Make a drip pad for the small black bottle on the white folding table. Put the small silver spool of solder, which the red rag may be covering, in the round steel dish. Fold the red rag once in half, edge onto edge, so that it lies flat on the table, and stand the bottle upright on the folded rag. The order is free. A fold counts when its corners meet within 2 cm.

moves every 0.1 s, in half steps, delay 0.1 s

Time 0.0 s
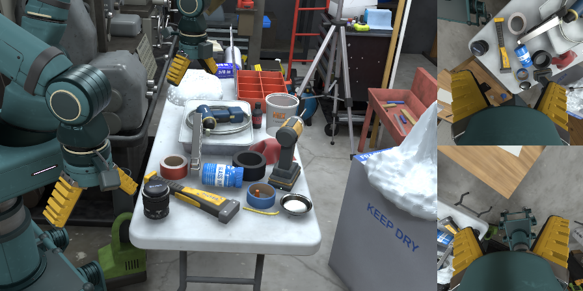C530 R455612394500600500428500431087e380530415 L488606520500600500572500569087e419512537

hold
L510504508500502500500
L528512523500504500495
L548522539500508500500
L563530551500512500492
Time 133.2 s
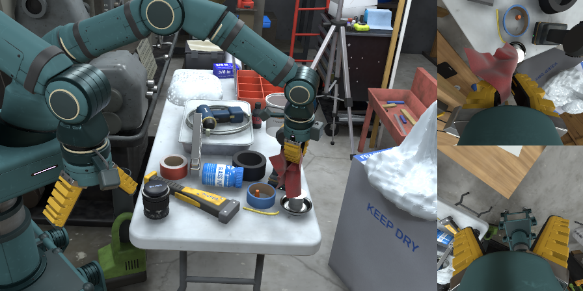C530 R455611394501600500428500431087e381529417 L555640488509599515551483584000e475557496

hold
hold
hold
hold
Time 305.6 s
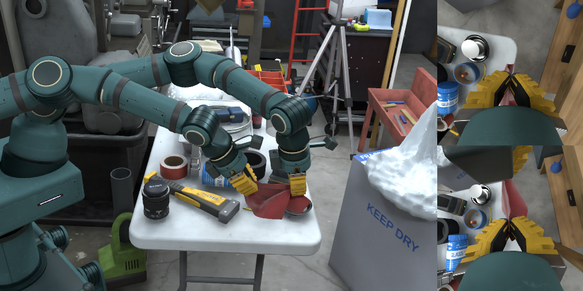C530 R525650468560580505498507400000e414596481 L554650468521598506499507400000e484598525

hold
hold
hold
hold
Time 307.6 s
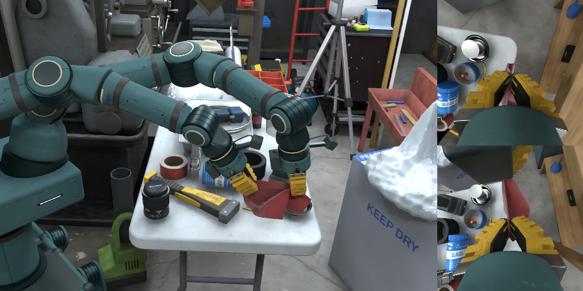C530 R525650468560580505498507400000e414596481 L554650468521598506499507400000e484598525

hold
hold
hold
hold
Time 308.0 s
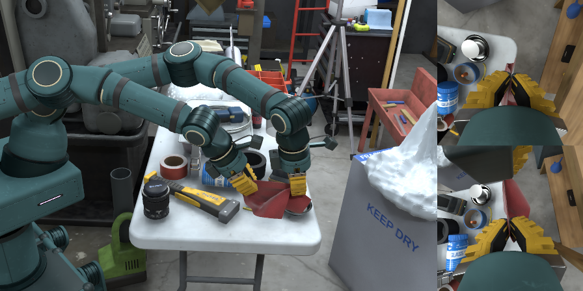C530 R525650468560580505498507400000e414596481 L554650468521598506499507400000e484598525

hold
hold
hold
hold
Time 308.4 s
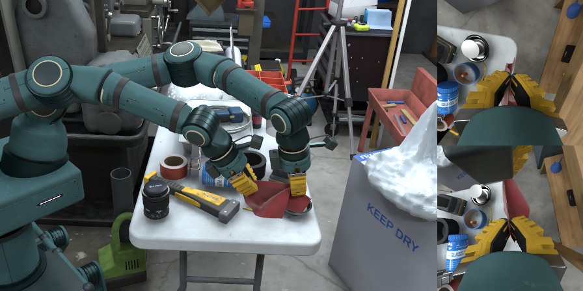C530 R525650468560580505498507400000e414596481 L554650468521598506499507400000e484598525

hold
hold
hold
hold
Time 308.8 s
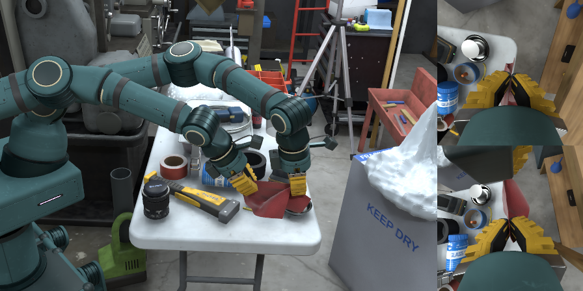C530 R525650468560580505498507400000e414596481 L554650468521598506499507400000e484598525

hold
hold
hold
hold
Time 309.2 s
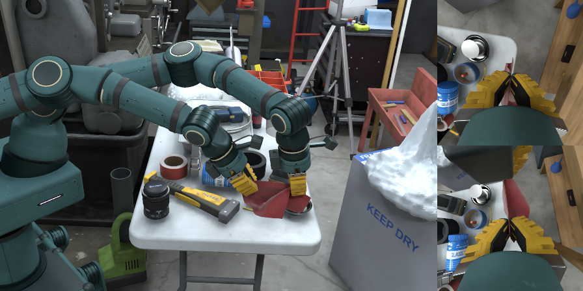C530 R525650468560580505498507400000e414596481 L554650468521598506499507400000e484598525

hold
hold
hold
hold
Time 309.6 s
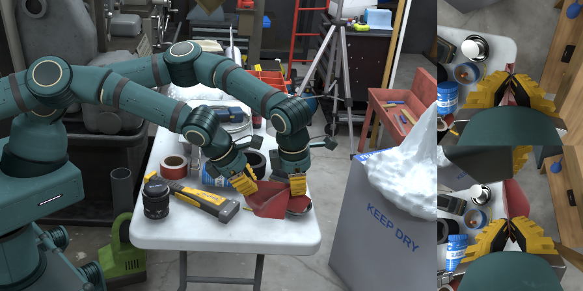C530 R525650468560580505498507400000e414596481 L554650468521598506499507400000e484598525

hold
hold
hold
hold
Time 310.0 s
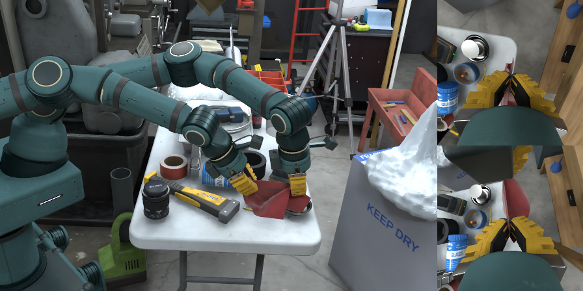C530 R525650468560580505498507400000e414596481 L554650468521598506499507400000e484598525

hold
hold
hold
hold
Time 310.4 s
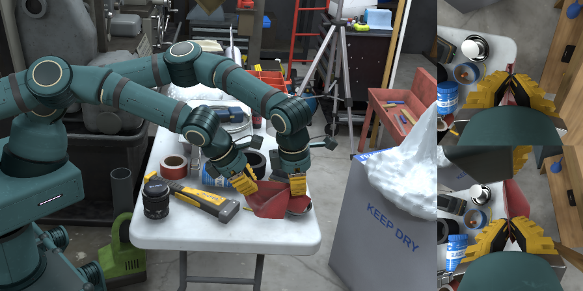C530 R525650468560580505498507400000e414596481 L554650468521598506499507400000e484598525

hold
hold
hold
hold
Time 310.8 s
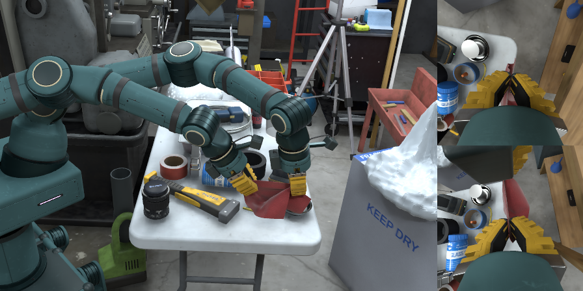C530 R525650468560580505498507400000e414596481 L554650468521598506499507400000e484598525

hold
hold
hold
hold
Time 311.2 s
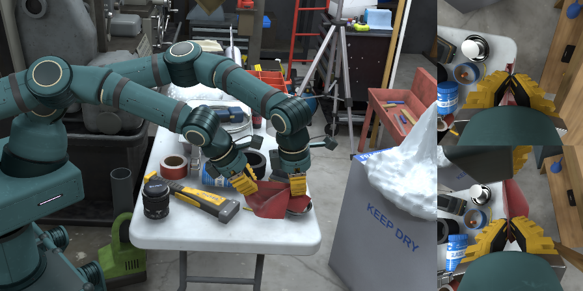C530 R525650468560580505498507400000e414596481 L554650468521598506499507400000e484598525

hold
hold
hold
hold
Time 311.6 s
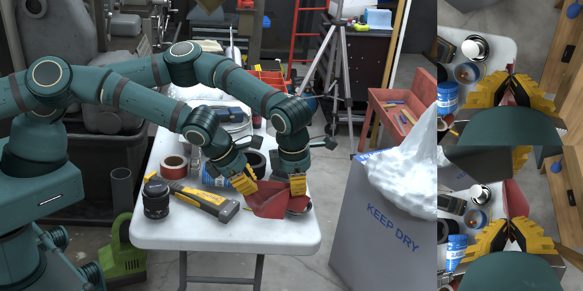C530 R525650468560580505498507400000e414596481 L554650468521598506499507400000e484598525

hold
hold
hold
hold
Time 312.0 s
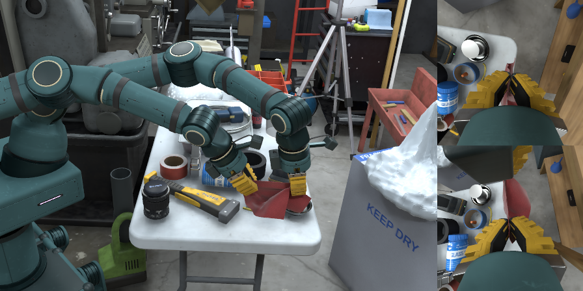C530 R525650468560580505498507400000e414596481 L554650468521598506499507400000e484598525

hold
hold
hold
hold
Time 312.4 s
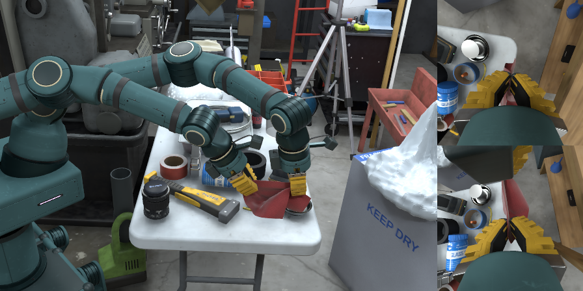C530 R525650468560580505498507400000e414596481 L554650468521598506499507400000e484598525

hold
hold
hold
hold
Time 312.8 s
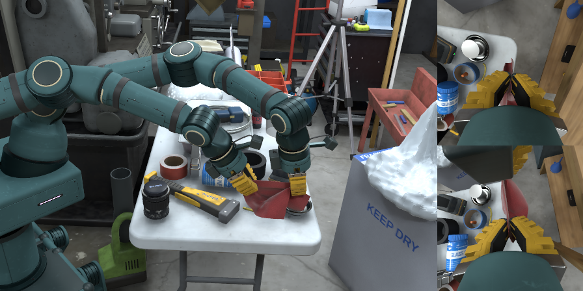C530 R525650468560580505498507400000e414596481 L554650468521598506499507400000e484598525

hold
hold
hold
hold
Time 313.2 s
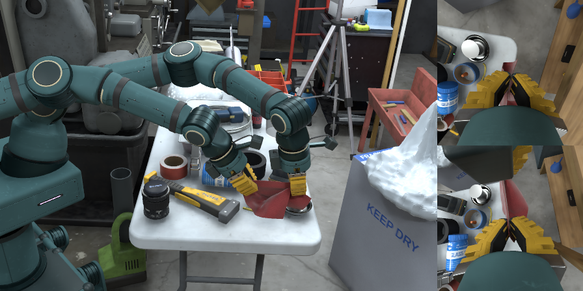C530 R525650468560580505498507400000e414596481 L554650468521598506499507400000e484598525

hold
hold
hold
hold
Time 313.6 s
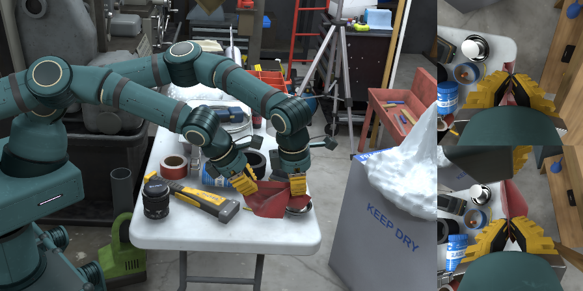C530 R525650468560580505498507400000e414596481 L554650468521598506499507400000e484598525

hold
hold
hold
hold
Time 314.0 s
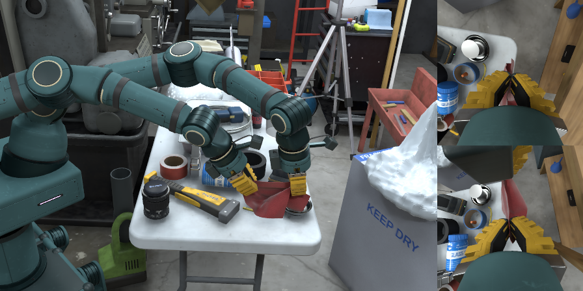C530 R525650468560580505498507400000e414596481 L554650468521598506499507400000e484598525

hold
hold
hold
hold
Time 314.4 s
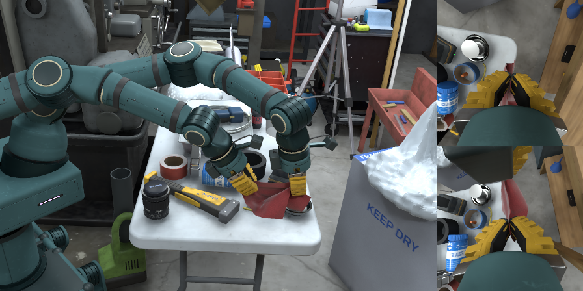C530 R525650468560580505498507400000e414596481 L554650468521598506499507400000e484598525

hold
hold
hold
hold
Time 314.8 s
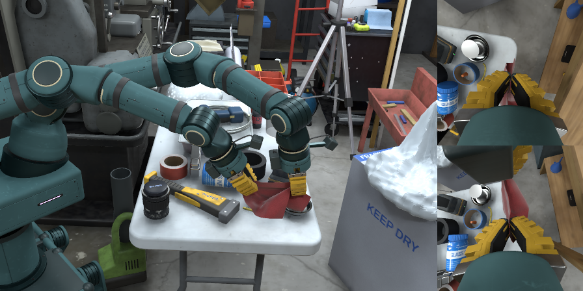C530 R525650468560580505498507400000e414596481 L554650468521598506499507400000e484598525

hold
hold
hold
hold
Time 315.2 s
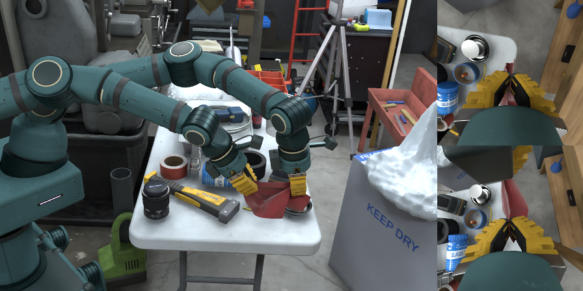C530 R525650468560580505498507400000e414596481 L554650468521598506499507400000e484598525

hold
hold
hold
hold
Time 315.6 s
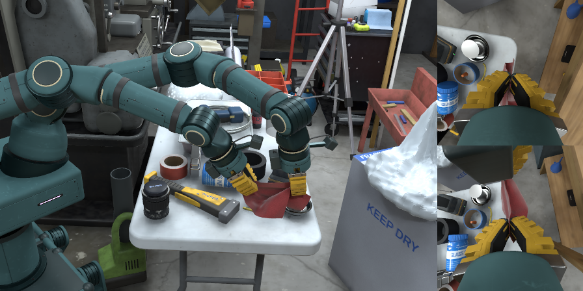C530 R525650468560580505498507400000e414596481 L554650468521598506499507400000e484598525

hold
hold
hold
hold
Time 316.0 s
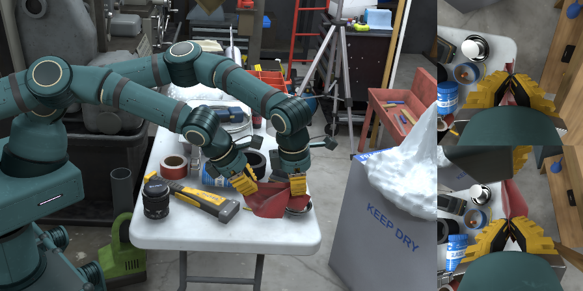C530 R525650468560580505498507400000e414596481 L554650468521598506499507400000e484598525

R494494501497496502500 L495502503497498506500
R489488502494492506500 L487504505495494515500
R486484504492490507500 L484506509495490519500
R485484502492490507500 L482508508493488520500e505516501
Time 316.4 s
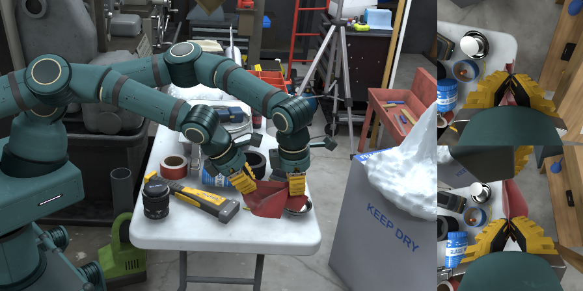C530 R524649468558581505502504400000e413594481 L552651469514599504501504400000e484599525

R485480502491488508500 L479508508493486523500e503520505
R484478505489486509500 L477506511492486526500
R484478505489486509500 L474506511492486526500
R483478503489486509500 L469508511490484527500
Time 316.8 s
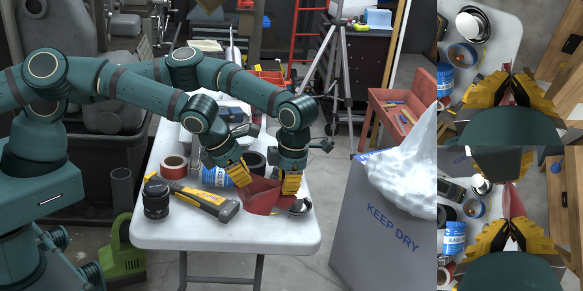C530 R520644469553585504512497401000e412590482 L547652471496600499512500401000e484603526

R484476505490486511500 L469508511491484528500
R484476505490486511500 L468506512491484528500
R486478504487484510500 L465506511489484529500
R487478505487484510500 L465506511491484531500
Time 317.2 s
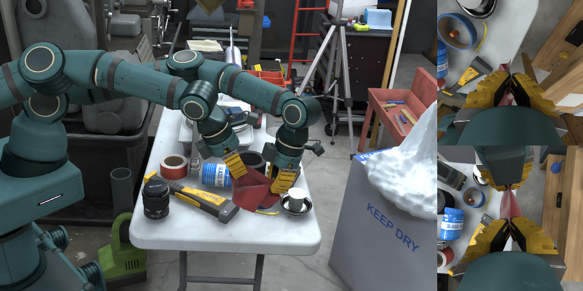C530 R517639470546589502523490403000e411588483 L540654473476597490524496403000e484606530

R488480507488484512500 L465504511491484531500
R489482504490484511500 L465502511491484528500
R491484505489486509500 L467502510492486526500e496524528
R491482505489488509500 L467502510492486526500
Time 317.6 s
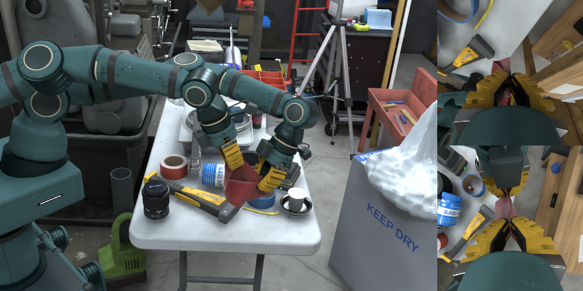C530 R514635471539592499536484408000e411588482 L532654476457588480537497407000e484610535

R493486504491488508500 L470502508492486526500
R495490503492488507500 L472498507493488523500
R495490503492490507500 L475500505494490517500
R495492503494492506500 L480500505495492515531
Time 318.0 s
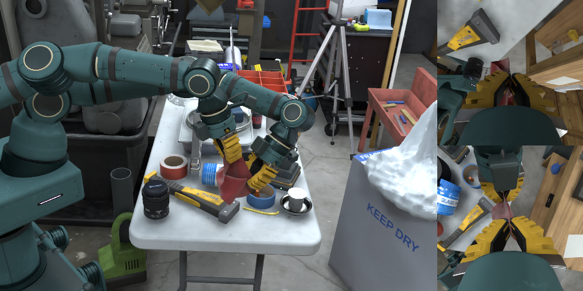C530 R512632472534594496545480413000e412588481 L525654478445578471546499411000e483613541

L490498503496494509500
hold
L499500498
R500500500
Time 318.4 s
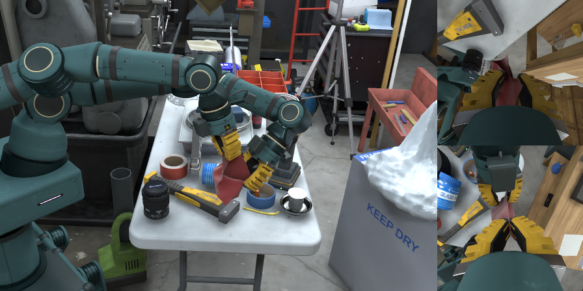C530 R512631473532595495548479415000e412589480 L523654478442574467549500413033e482614543

hold
hold
hold
hold
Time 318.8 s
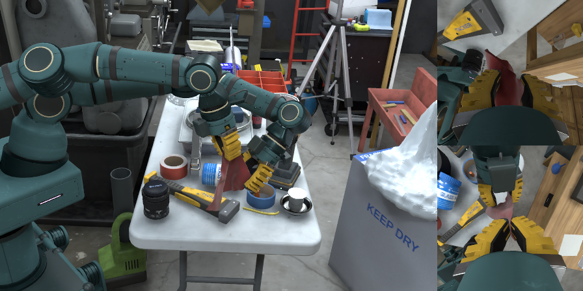C530 R512631473532595495548479415000e412588480 L523654478442574467549500413033e482614543

hold
hold
hold
hold
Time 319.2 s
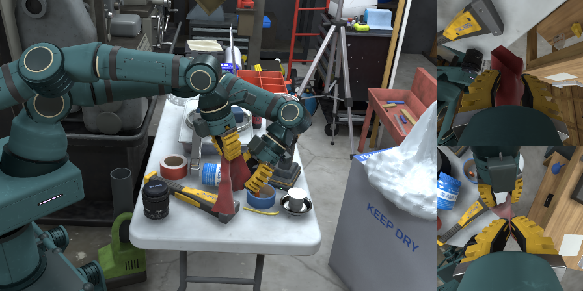C530 R512631473532594495548479415000e412588480 L523654478442574467549500413033e482614543

hold
hold
hold
R500498500
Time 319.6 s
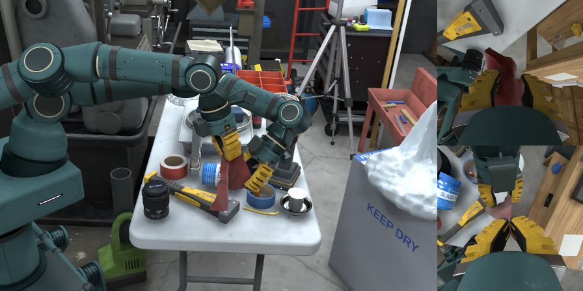C530 R512631473532594495548479415000e412588480 L523654478442574467549499413033e482614543

hold
hold
hold
hold
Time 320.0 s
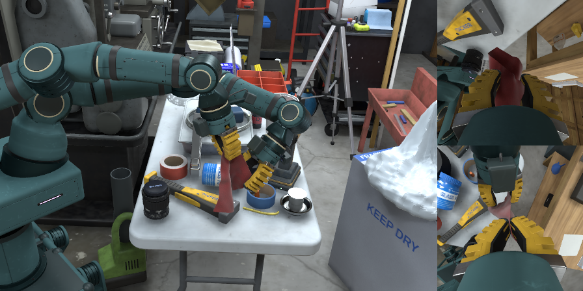C530 R512631473532594495548479415000e412588480 L523654478442574467549499413033e482614543

hold
hold
hold
hold
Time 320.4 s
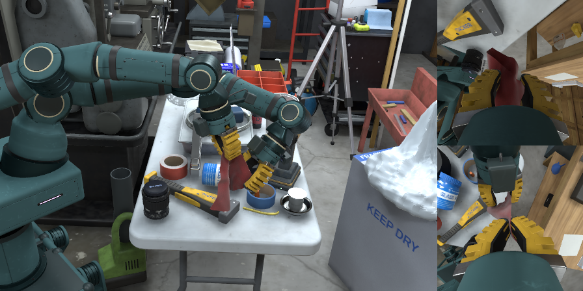C530 R512631473532594495548479415000e412588480 L523654478442574467549499413033e482614543

hold
hold
hold
hold
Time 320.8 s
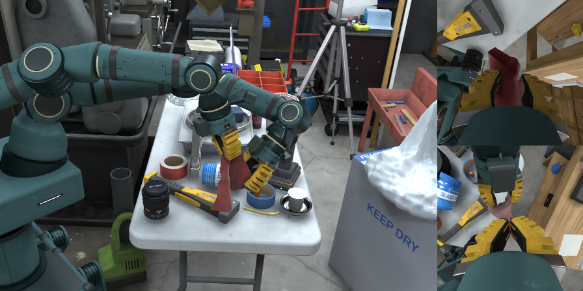C530 R512631473532594495548479415000e412588480 L523654478442574467549499413033e482614543

hold
hold
hold
hold
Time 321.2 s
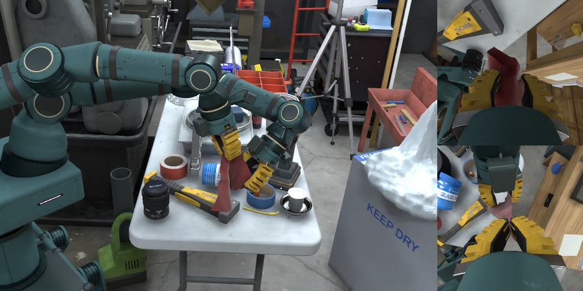C530 R512631473532594495548479415000e412588480 L523654478442574467549499413033e482614543

hold
hold
hold
hold
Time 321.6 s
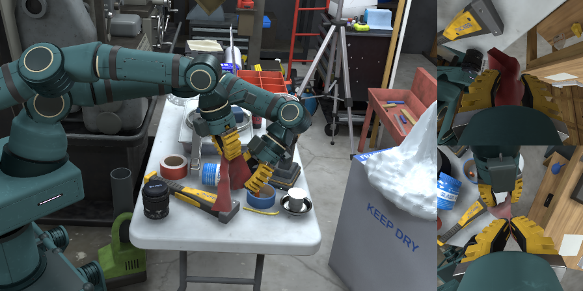C530 R512631473532594495548479415000e412588480 L523654478442574467549499413033e482614543

hold
hold
hold
hold
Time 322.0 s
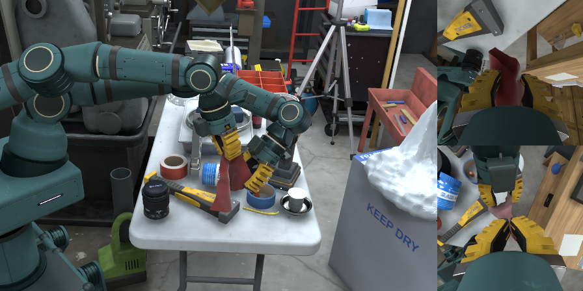C530 R512631473532595495548479415000e412588480 L523654478442574467549499413033e482614543

hold
hold
hold
hold
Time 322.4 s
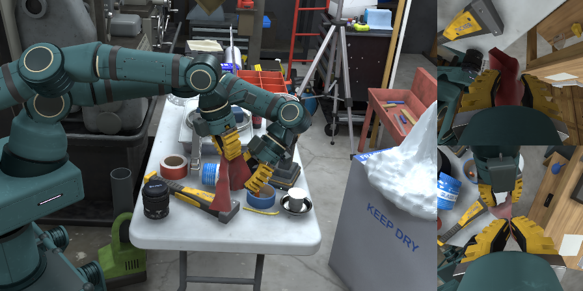C530 R512631473532594495548479415000e412588480 L523654478442574467549499413033e482614543

hold
hold
hold
hold
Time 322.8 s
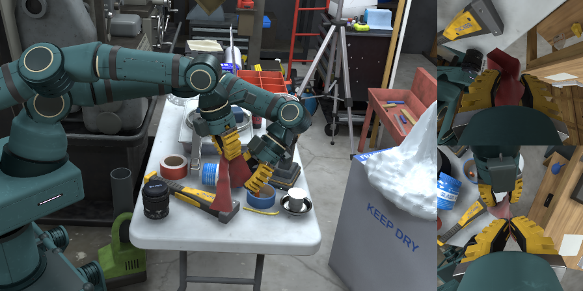C530 R512631473532594495548479415000e412588480 L523654478442574467549499413033e482614543

hold
hold
hold
hold
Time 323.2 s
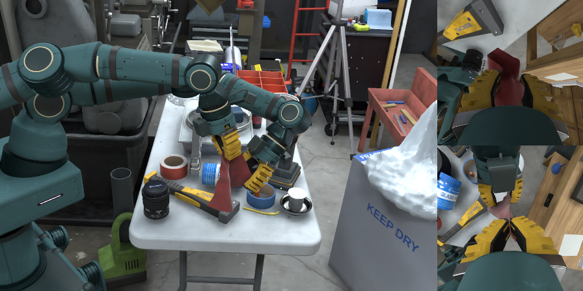C530 R512631473532595495548479415000e412588480 L523654478442574467549499413033e482614543

hold
hold
hold
hold
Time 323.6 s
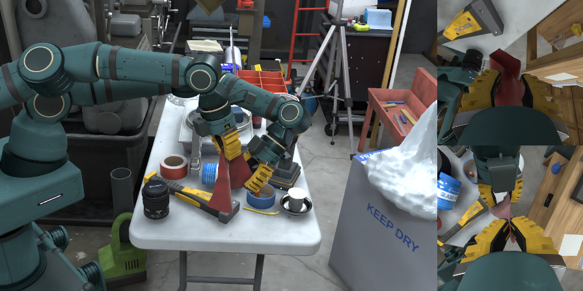C530 R512631473532595495548479415000e412588480 L523654478442574467549499413033e482614543

hold
hold
hold
hold
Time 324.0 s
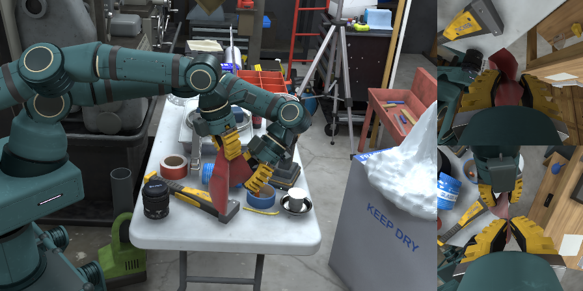C530 R512631473532594495548479415000e412588480 L523654478442574467549499413033e482614543

hold
hold
hold
hold
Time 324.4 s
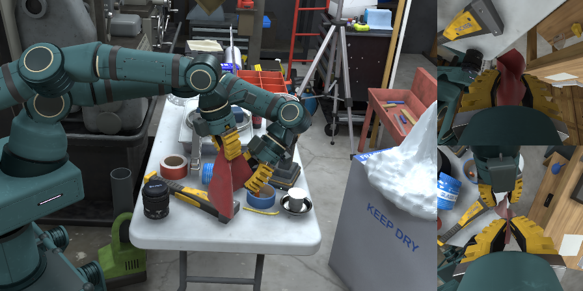C530 R512631473532594495548479415000e412588480 L523654478442574467549499413033e482614543

hold
hold
hold
hold
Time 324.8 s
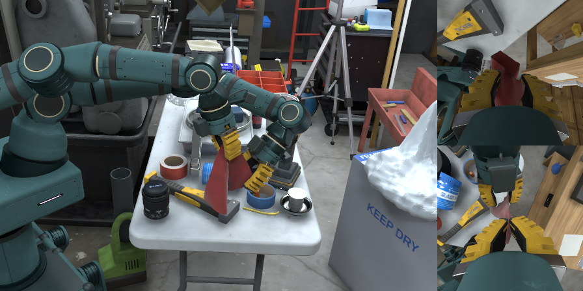C530 R512631473532594495548479415000e412588480 L523654478442574467549499413033e482614543

hold
hold
hold
hold
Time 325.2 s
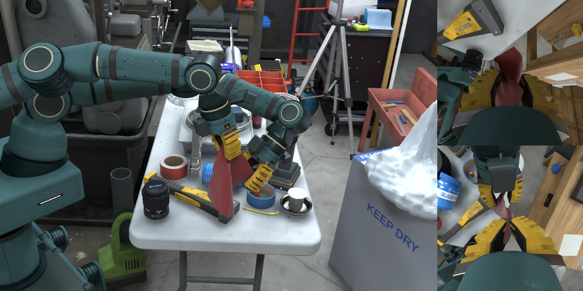C530 R512631473532594495548479415000e412588480 L523654478442574467549499413033e482614543

hold
hold
hold
hold
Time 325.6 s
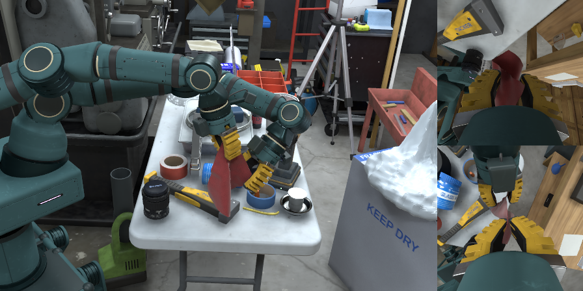C530 R512631473532594495548479415000e412588480 L523654478442574467549499413033e482614543

hold
hold
hold
hold
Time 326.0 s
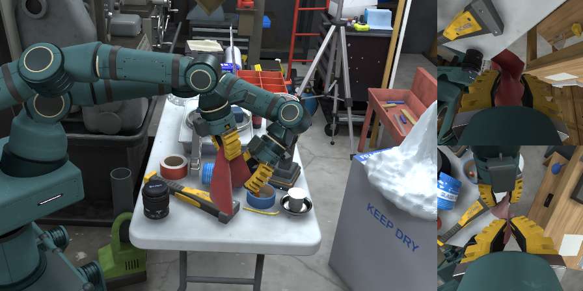C530 R512631473532595495548479415000e412588480 L523654478442574467549499413033e482614543

hold
hold
hold
hold
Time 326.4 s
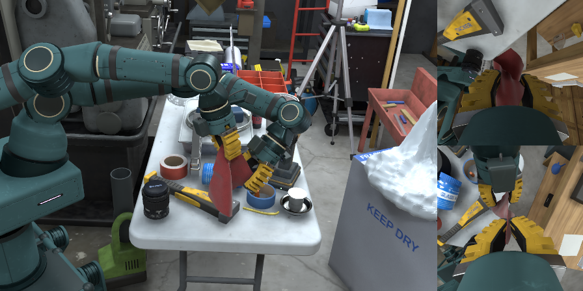C530 R512631473532594495548479415000e412588480 L523654478442574467549499413033e482614543

hold
hold
hold
R500502500
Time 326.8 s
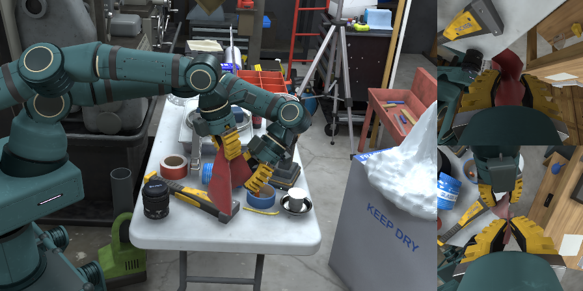C530 R512631473532594495548479415000e412588480 L523654478442574467549499413033e482614543

hold
hold
hold
hold
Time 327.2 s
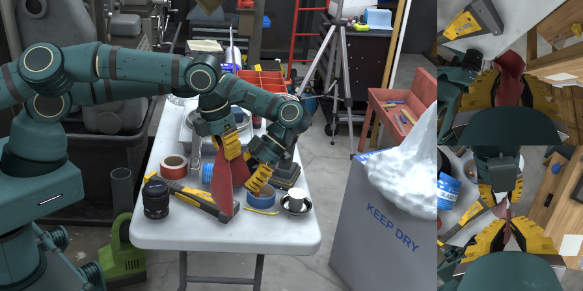C530 R512631473532594495548479415000e412588481 L523654478442574467549499413033e482614543

hold
hold
hold
hold
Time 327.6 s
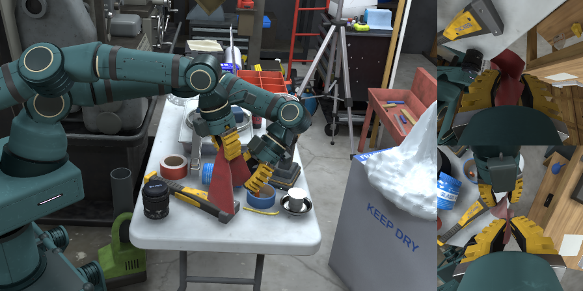C530 R512631473532595495548479415000e412588481 L523654478442574467549499413033e482614543

hold
hold
hold
R500500500
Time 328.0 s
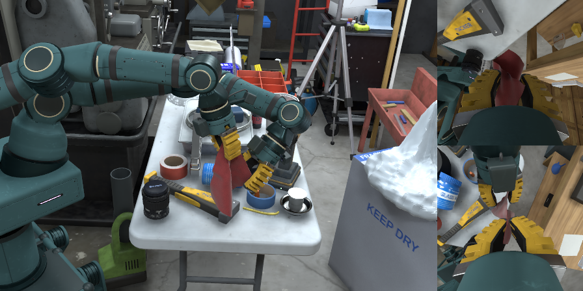C530 R512631473532594495548479415000e412588481 L523654478442574467549499413033e482614543

hold
hold
hold
hold
